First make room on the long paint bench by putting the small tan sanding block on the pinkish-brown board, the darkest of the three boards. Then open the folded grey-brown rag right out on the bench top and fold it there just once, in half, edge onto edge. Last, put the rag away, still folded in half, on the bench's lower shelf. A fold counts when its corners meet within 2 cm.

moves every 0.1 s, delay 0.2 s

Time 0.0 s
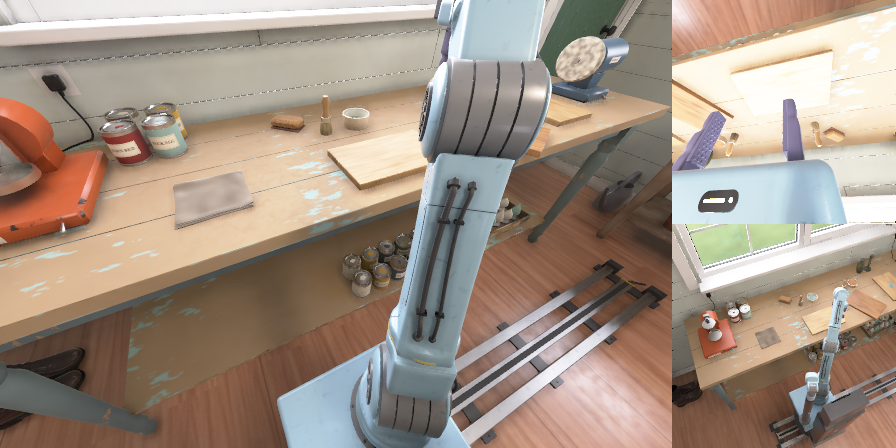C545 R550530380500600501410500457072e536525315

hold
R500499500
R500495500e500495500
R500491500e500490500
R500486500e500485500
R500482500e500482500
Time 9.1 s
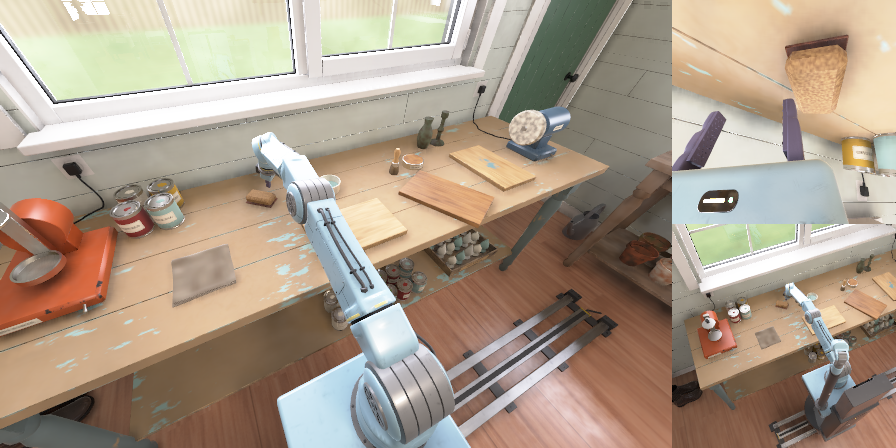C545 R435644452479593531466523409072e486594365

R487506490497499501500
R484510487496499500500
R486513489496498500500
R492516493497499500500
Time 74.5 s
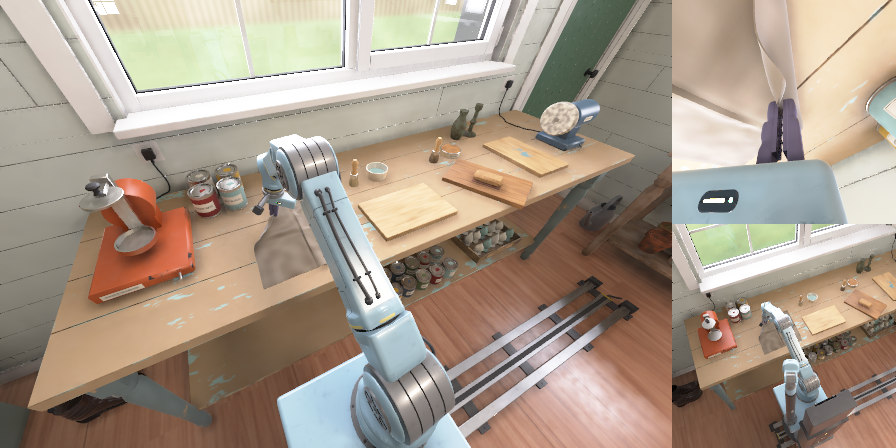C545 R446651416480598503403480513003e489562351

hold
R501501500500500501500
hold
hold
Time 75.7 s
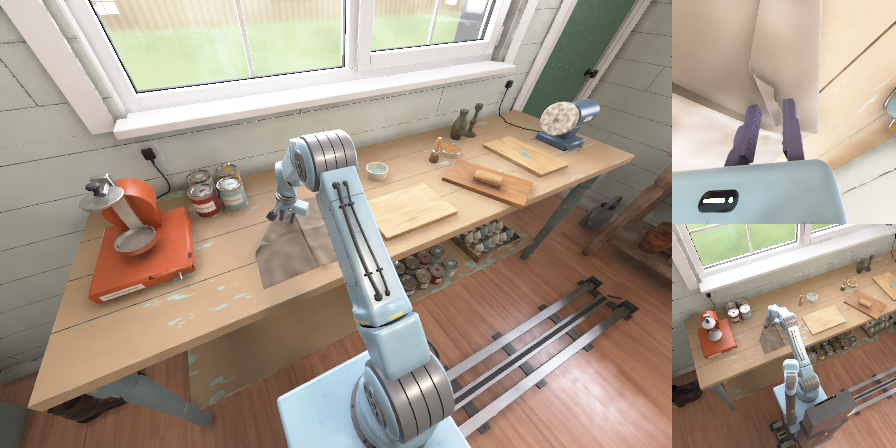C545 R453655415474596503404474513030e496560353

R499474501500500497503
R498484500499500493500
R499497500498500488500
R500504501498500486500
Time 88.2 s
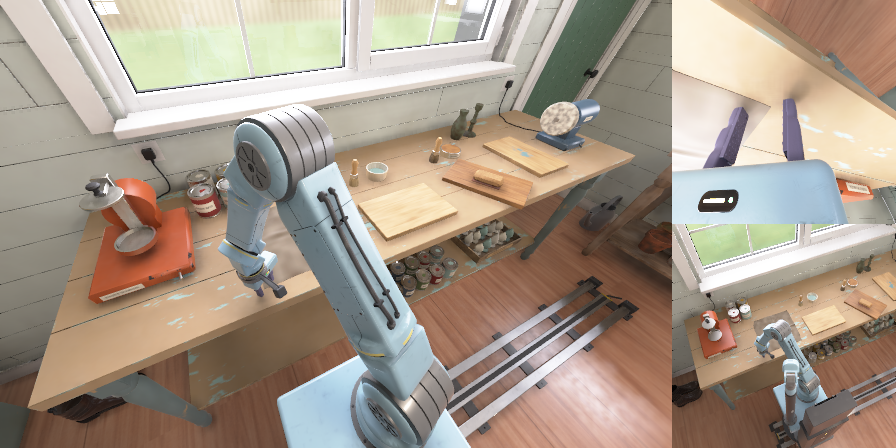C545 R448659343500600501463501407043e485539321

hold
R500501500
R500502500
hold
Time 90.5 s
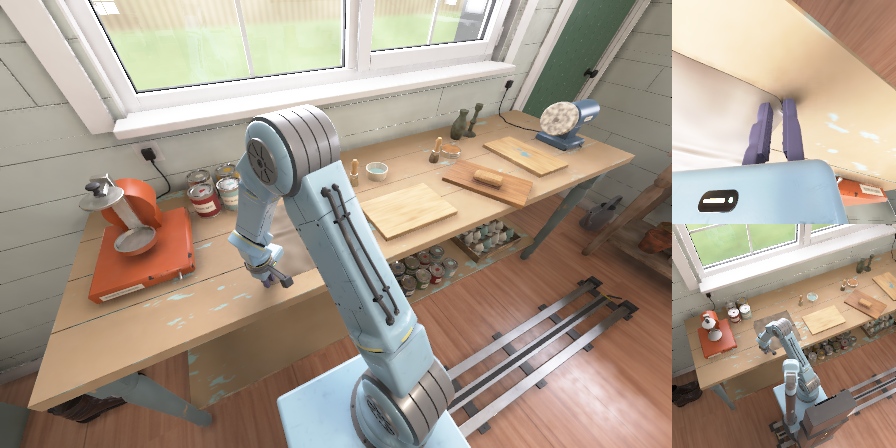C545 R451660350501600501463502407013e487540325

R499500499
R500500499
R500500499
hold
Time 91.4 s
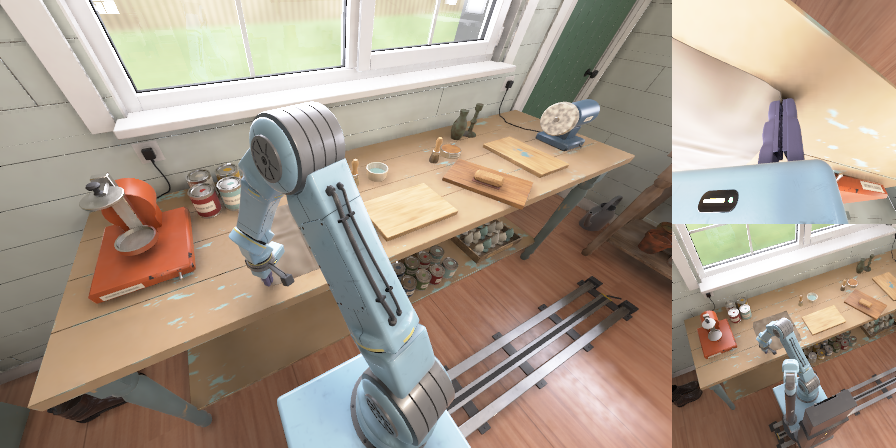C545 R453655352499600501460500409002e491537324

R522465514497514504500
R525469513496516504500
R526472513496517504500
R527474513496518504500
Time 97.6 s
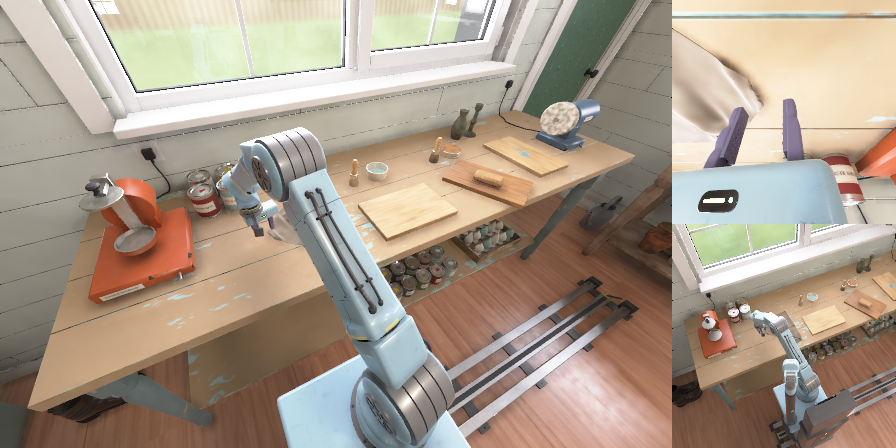C545 R438650391500600500421500439043e482554340

R501513504
R501511501
R500506500
hold
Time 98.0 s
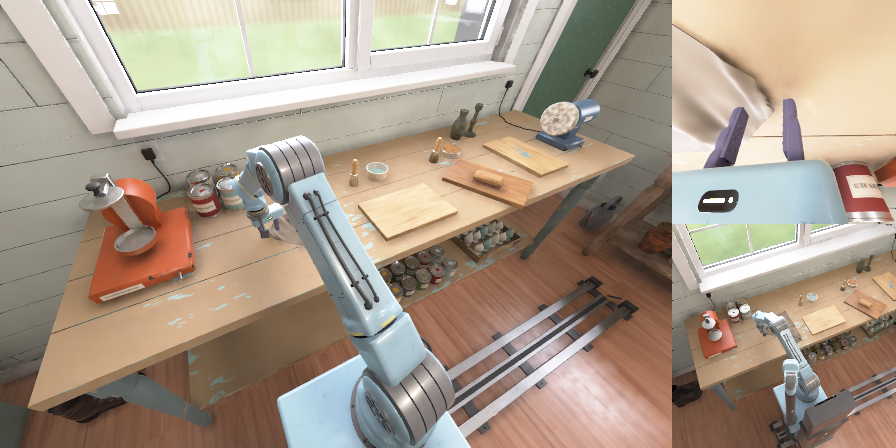C545 R439657396500600501419500441043e481560344

hold
R500501500
hold
R500502500
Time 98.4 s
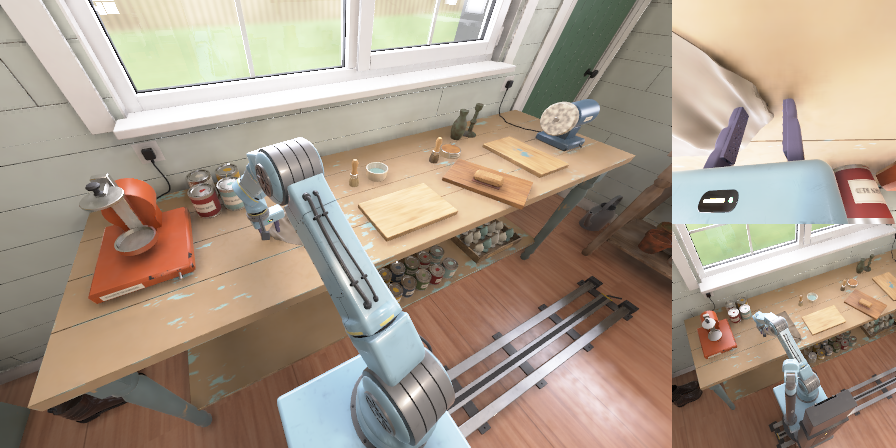C545 R439658396500600501419501441043e481560344

hold
R500502500
hold
R500502500
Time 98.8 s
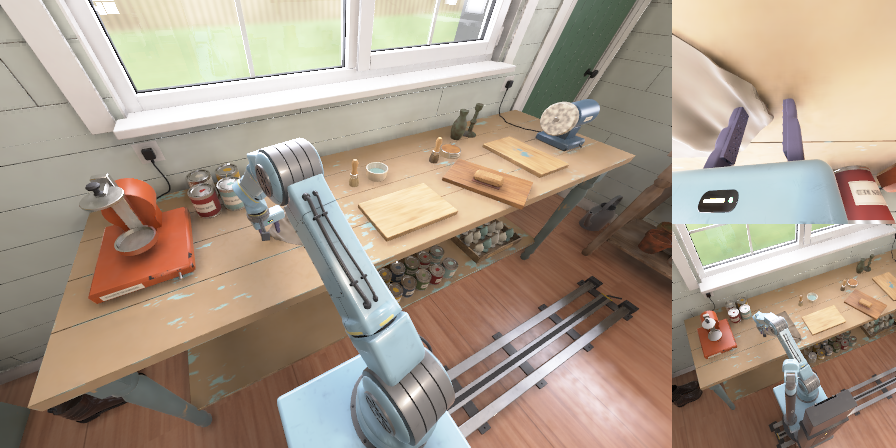C545 R439659396500600501419501441043e480561344

hold
R500502500
hold
hold
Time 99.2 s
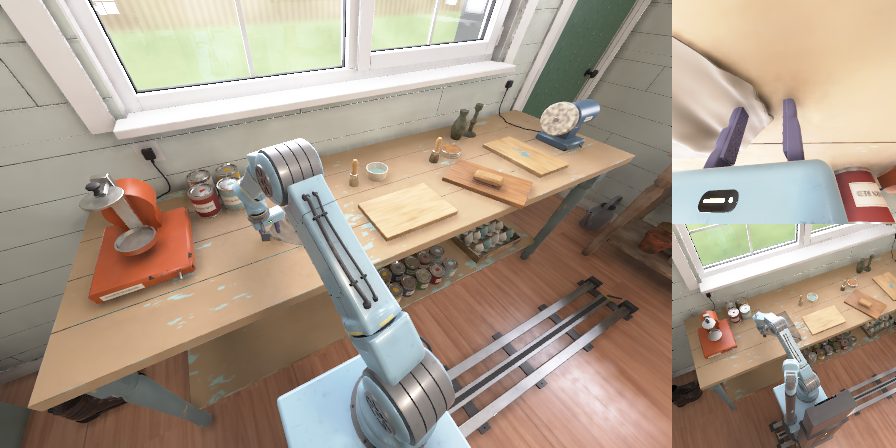C545 R439660397500600501419501441042e480561345

hold
R506502504
R513502509499500500485
R516502511
R514502510
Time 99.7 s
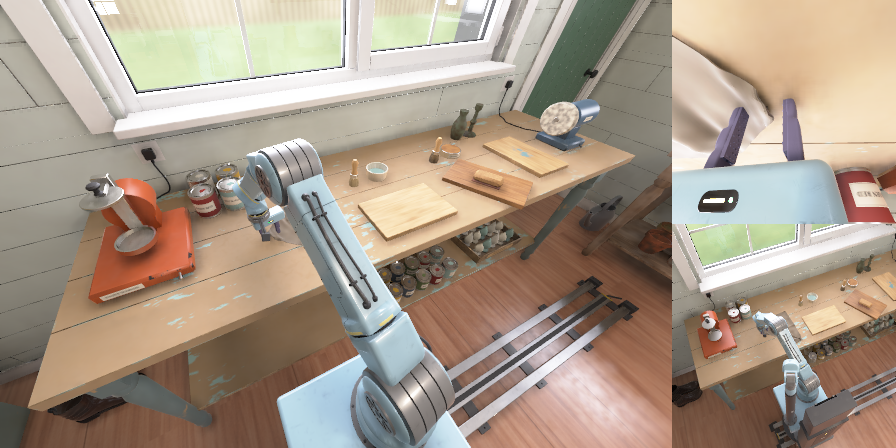C545 R440660397500600501419501441042e481561345

R508502506
R504502503500500500500
hold
R500502500500500500485
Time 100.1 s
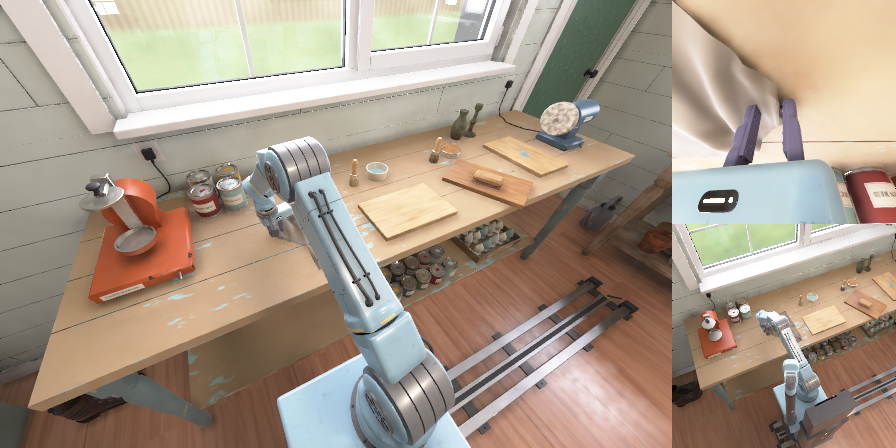C545 R446660401501600501419501441027e484561347

hold
hold
hold
R499502499499500501487
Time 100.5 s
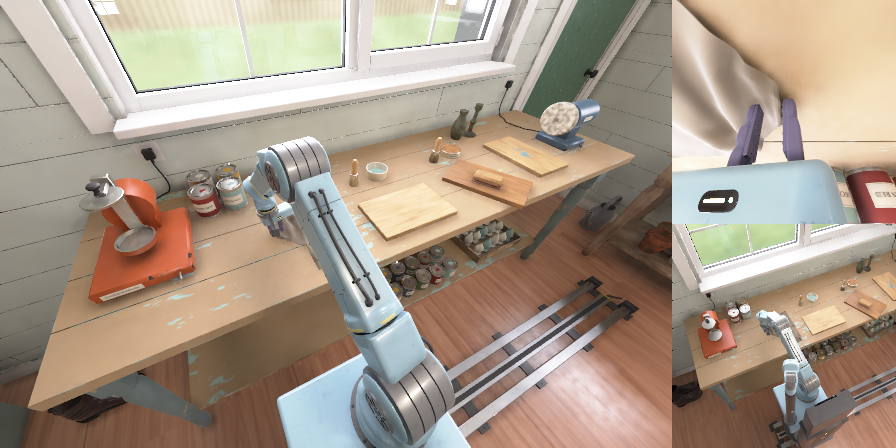C545 R446660401501600501419502441014e484561347

R500501499
R500500499
hold
hold
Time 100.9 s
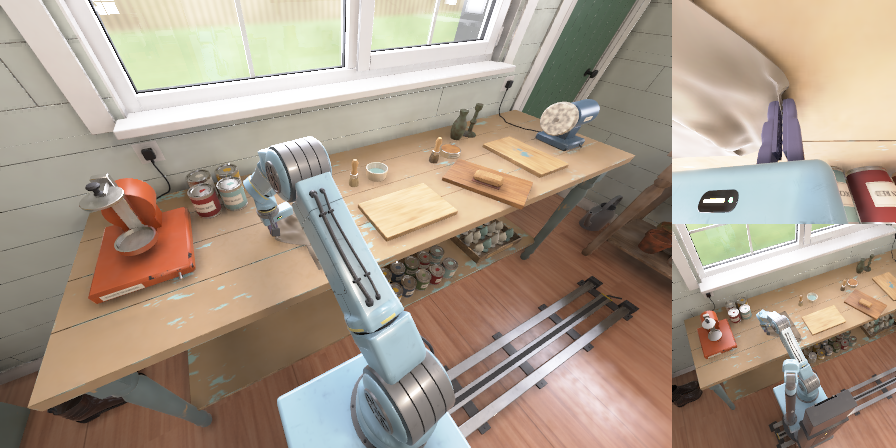C545 R446660401500600501419501441002e484561347

hold
R505490505500499500500
R510480512500497500500
R516471518500495500500
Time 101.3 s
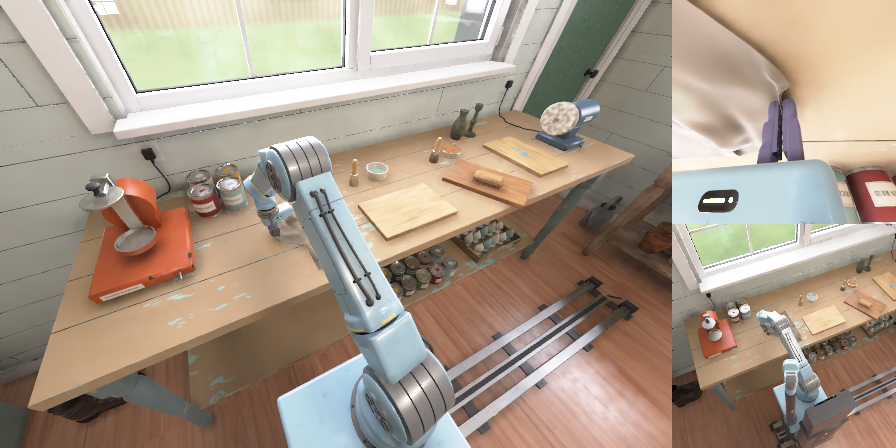C545 R446659401500600500419501441002e484561347

R519468523500493500500
R523468527500491501500
R524473530500490501500
R526480533501489500500
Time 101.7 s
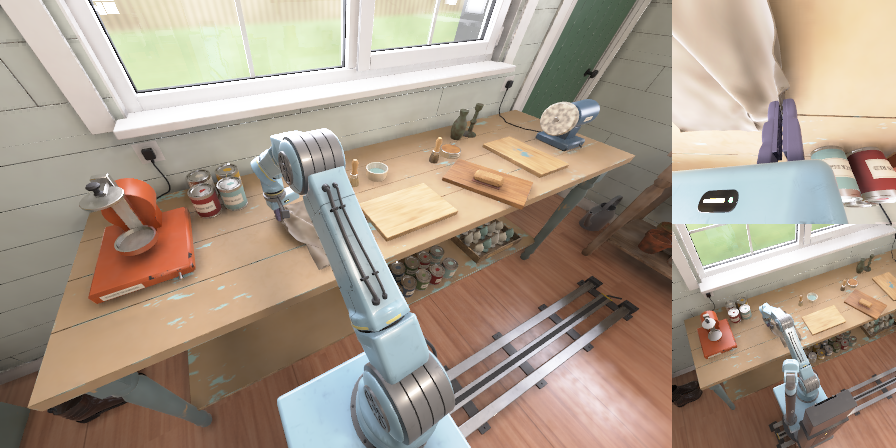C545 R453646410500600501425501434002e490558348

R527486535501487500500
R529494537501486501500
R530502538501486501500
R529511536501487500500
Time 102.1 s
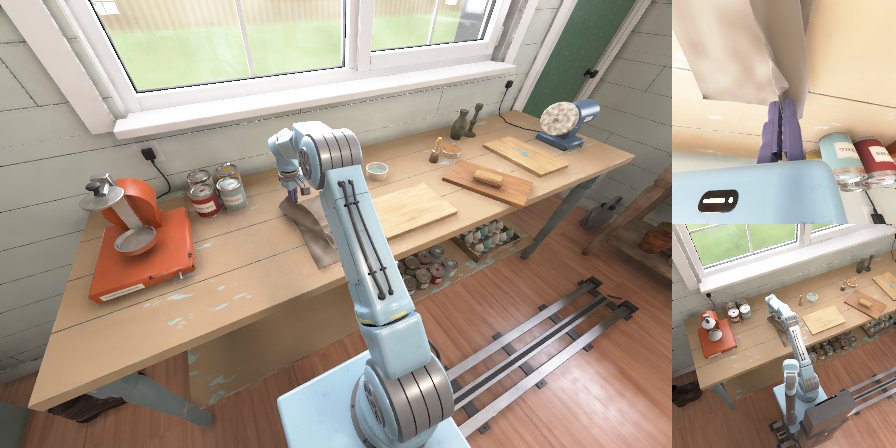C545 R466638426499600502440501420002e500562356

R527517534502488500500
R524523530502489500500
R521525526501490500500
R517525521501492500500
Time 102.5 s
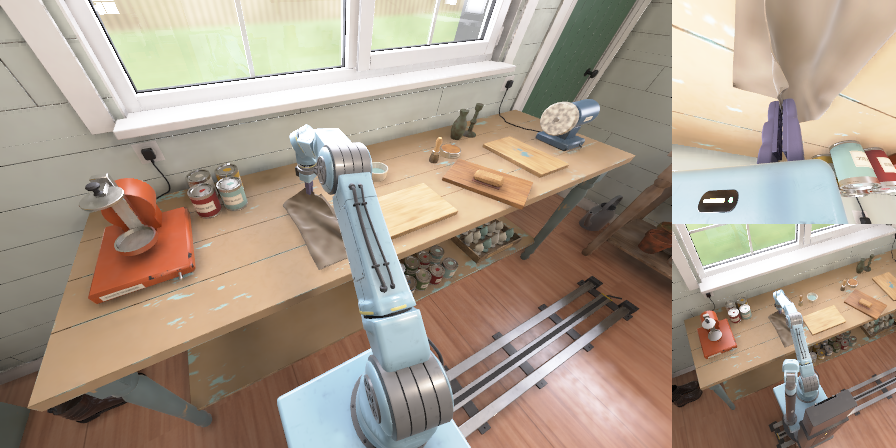C545 R477643439499600503454502411002e505571363

R513521516501494500500
R509517512501496500500
R507514509501497500500
R504508505
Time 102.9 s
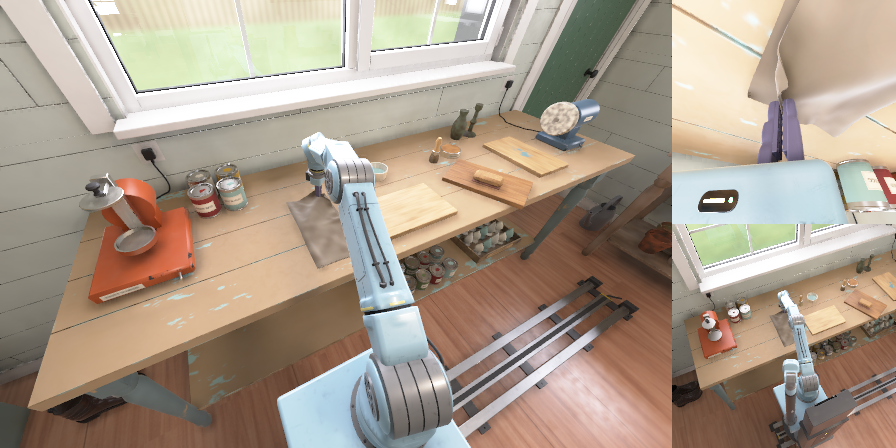C545 R484653448498600504464503407002e508583370

hold
hold
hold
R500498500500500500512
R500498501500500500521
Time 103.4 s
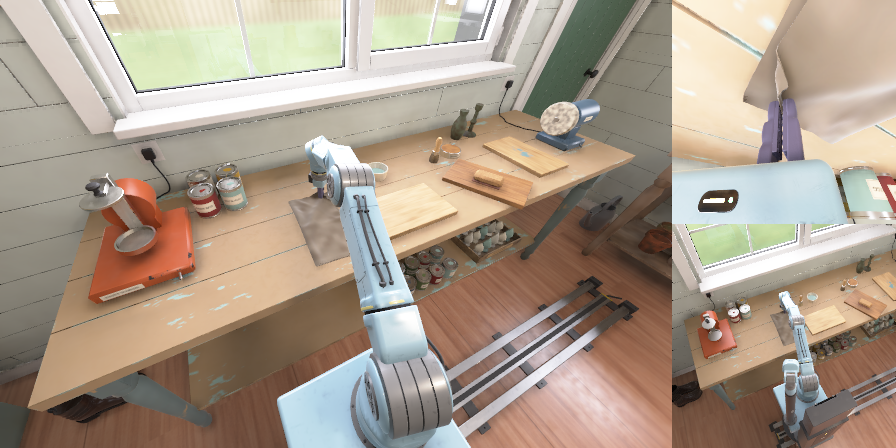C545 R485656449498600505466504406002e509587371

R501497503
R501496504500500500517
R502491505
R502485506500500500505
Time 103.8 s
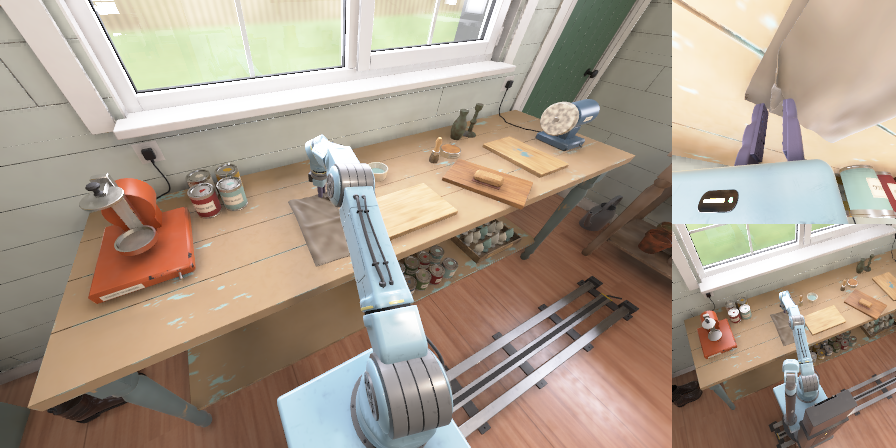C545 R486655450498600505466504406026e509588371

R501479503
R499476499
R499478498
R500485499
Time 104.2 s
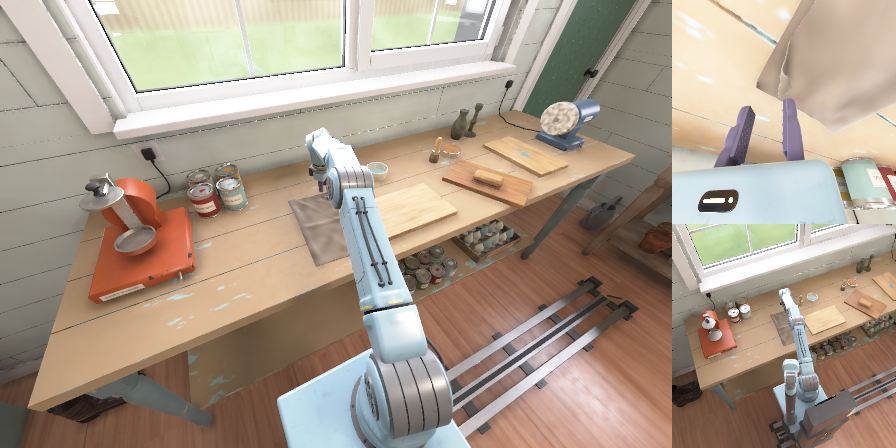C545 R486649452498600505466504406034e509588371

R500493500
hold
hold
hold
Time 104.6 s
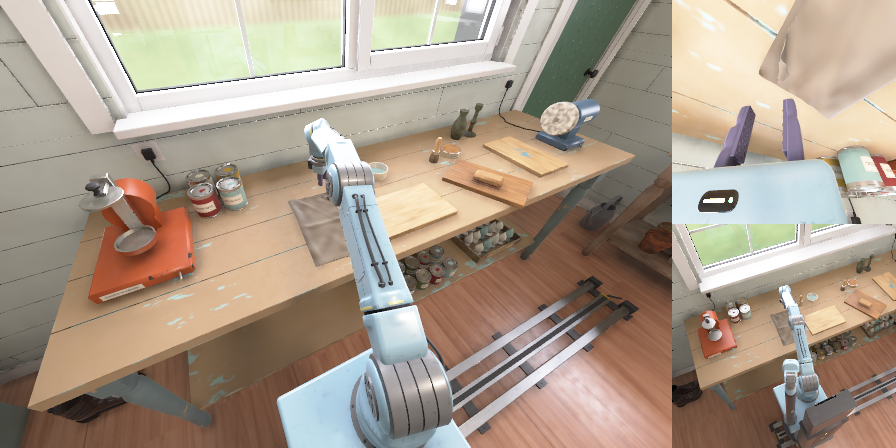C545 R486642451498600505466504406034e509586371

hold
B500499500
R499500499 B500498500
R498500499 B500497500
R496500499 B500497500
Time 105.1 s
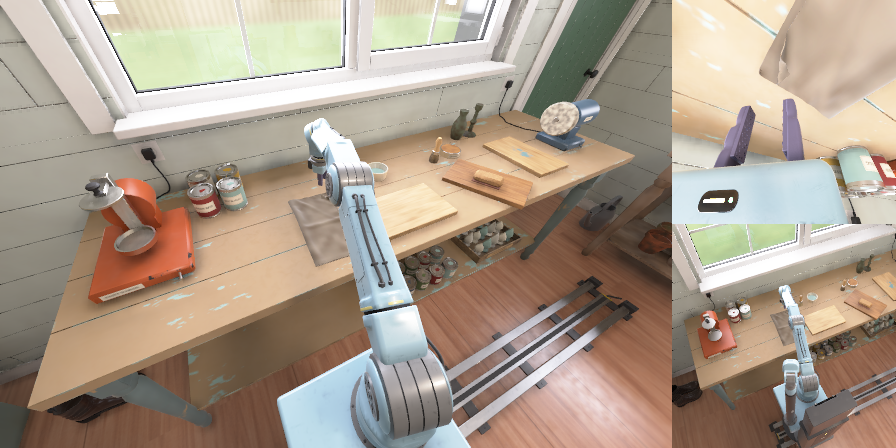C545 R486642451498600505466504406034e509586371

R496500498 B500496500
R495500498 B500495500
R495500497 B500493500
R494500497 B500492500
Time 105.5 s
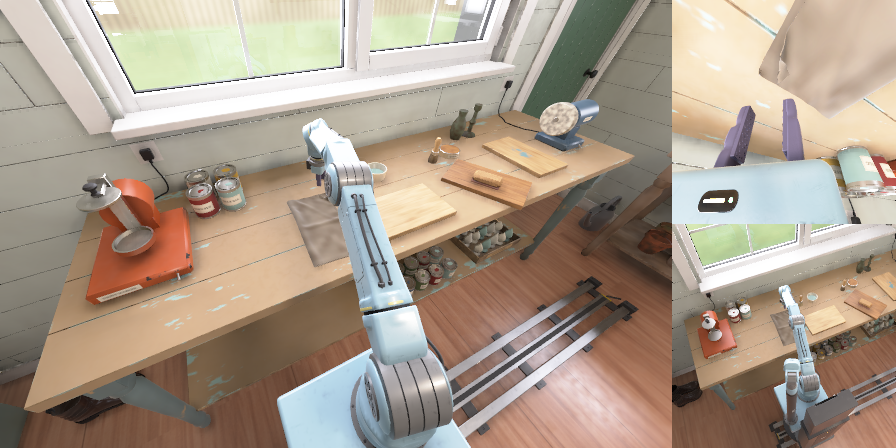C545 R484642451498600505466504406034e508585370

R493499497 B500492500
R491500496 B500492500
R490500495 B500491500
R491500496 B500489500
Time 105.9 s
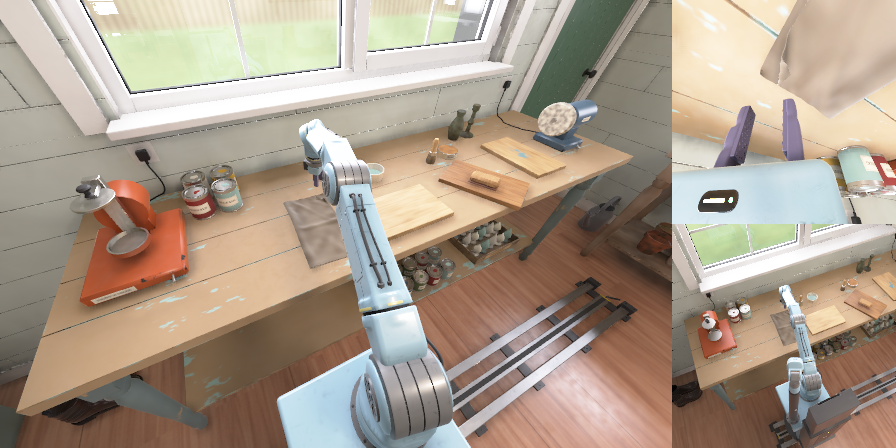C545 R481642449498600505466504406034e506584369

R491500496 B500488500
R490501495 B500488500
R488500494 B500487500
R487500494 B500487500
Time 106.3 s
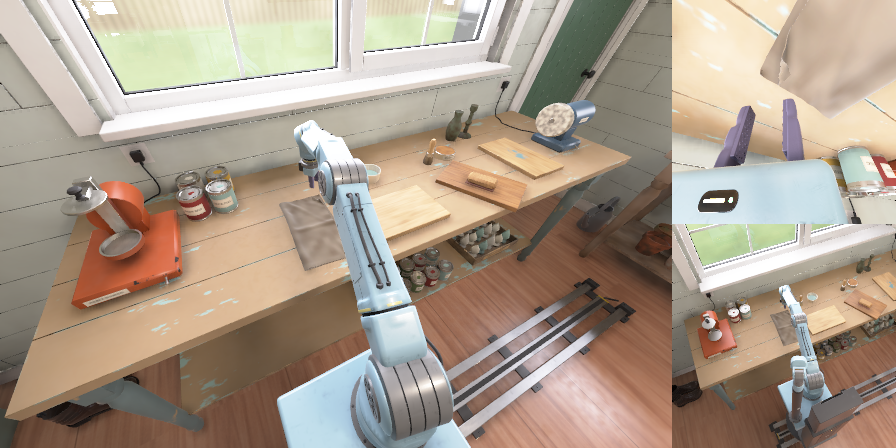C545 R477643447498600505466504406034e504582368

R487500494 B500486500
R487499494 B500485500
R487499494 B500485500
R486500493 B500484500
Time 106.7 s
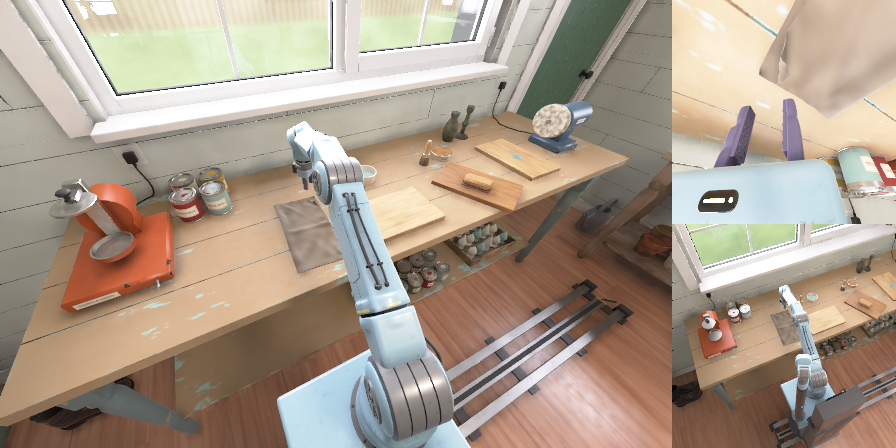C545 R472643445498600505466504406034e501581367

R485500493 B500484500
R486500493 B500484500
R486501493 B500484500
R485500493 B500483500
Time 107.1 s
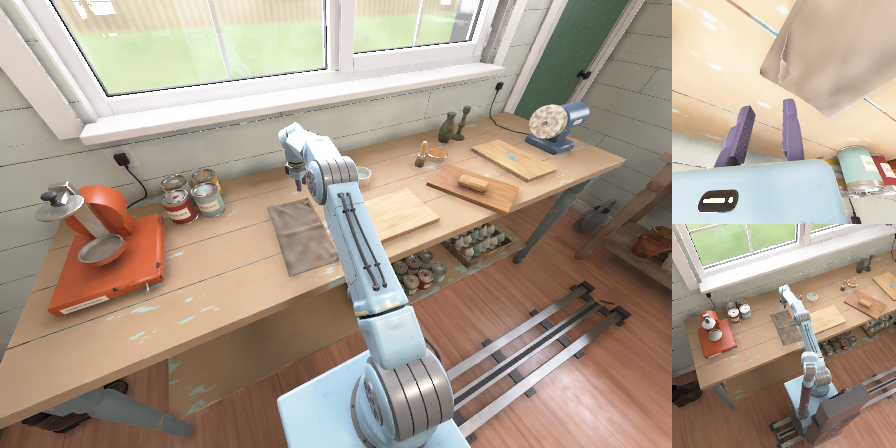C545 R466642442498600505466504406034e498580365

R485500493 B500483500
R485500493 B500482500
R484500492 B500482500
R485500493 B500482500
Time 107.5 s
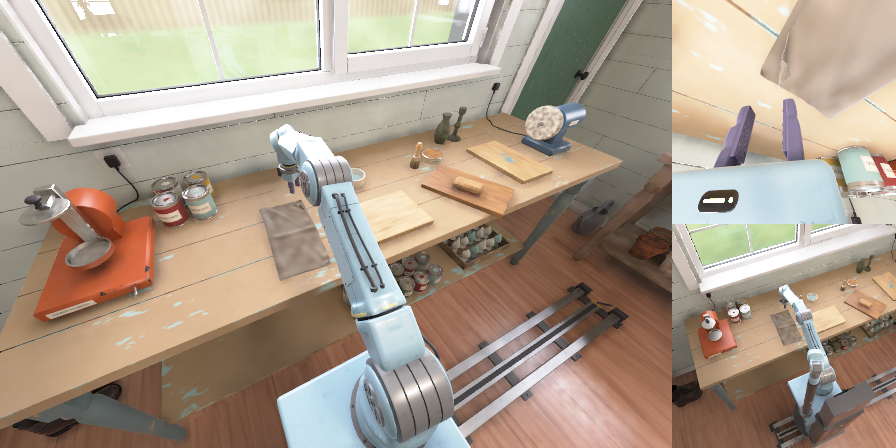C545 R459642439498600505466504406034e495579364

R485500492 B500483500
R484500492 B500483500
R484500493 B500483500
R486500493 B500483500
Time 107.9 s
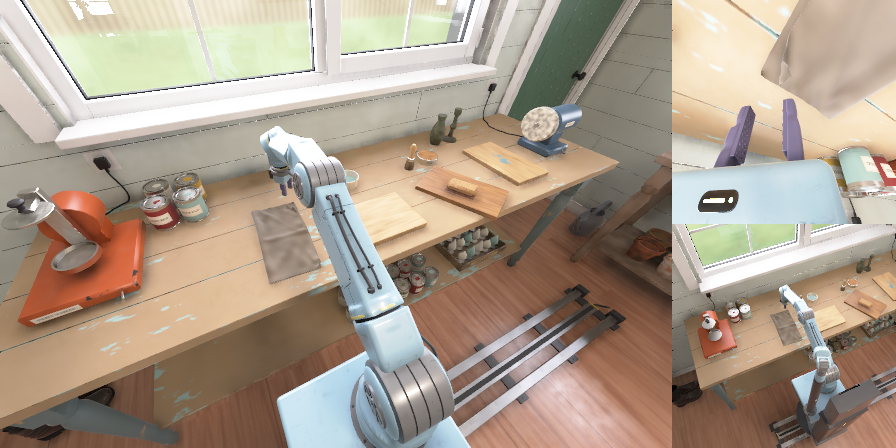C545 R453643435498600505466504406034e491579362

R486500493 B500483500
R485499493 B500484500
R485500493 B500484500
R486500494 B500484500
